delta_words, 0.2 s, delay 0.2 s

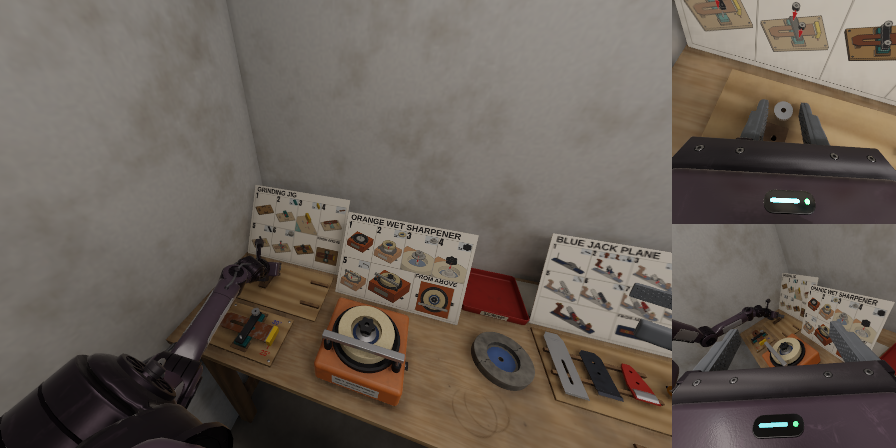R 378 255 175, -67 19 72, 74 24 62, 110. L -249 693 672, 8 70 71, 99 0 -10, 37. Base. Camera 723, 0 58 81, 100 0 0

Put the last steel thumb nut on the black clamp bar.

R right 0 tipaway 0 L right 1 down 13 away 7 B500500500
